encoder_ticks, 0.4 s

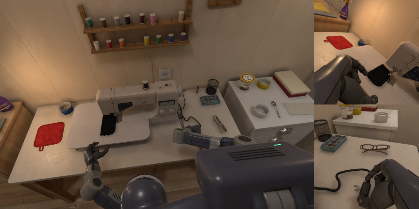R joints -4 56 -85 62 13 -100 165, 573 -28 790, 59 7 -81, 11 -99 0, 22, tips 16 24 124, 15 77 126, 6 45 62, -10 42 56, -22 42 51. L joints -33 -7 100 120 53 -68 32, 379 463 952, 81 -35 -47, -39 -92 1, 32, tips 16 -14 125, 15 -79 126, 7 -44 74, -10 -41 66, -22 -39 59. Torso joints 546. Base. Camera -22 157 1749, 64 2 -77, -1 -100 -4
2002,2690,1078,2753,2192,914,3923,22,16,24,124,15,77,126,6,45,62,-10,42,56,-22,42,51,1668,1967,3187,3408,2652,1273,2407,32,16,-14,125,15,-79,126,7,-44,74,-10,-41,66,-22,-39,59,546,0,0,2048

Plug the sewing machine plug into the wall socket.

2013,2705,1089,2777,2194,893,3906,7,16,48,117,18,50,119,6,45,63,-11,43,56,-21,41,51,1668,1968,3187,3408,2652,1273,2407,32,16,-15,125,15,-80,126,7,-44,74,-10,-41,66,-21,-39,59,546,0,0,2048
